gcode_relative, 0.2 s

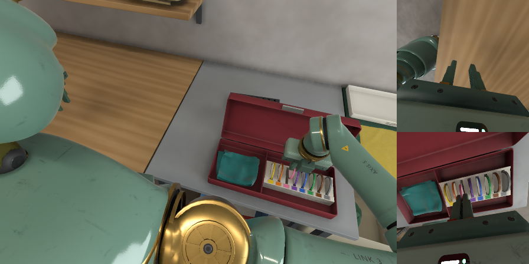R 394 -457 106, 19 -2 -98, -11 -99 0, 3. L 448 309 157, -1 0 -100, 100 -5 -1, 30. Base. Camera 9 -239 686, 61 12 -78, 20 -98 1

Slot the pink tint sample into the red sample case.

T1 G91 G1 X3.4 Y-0.4 Z-19.5 A-0.2 B-0.5 C0.0 S0.0
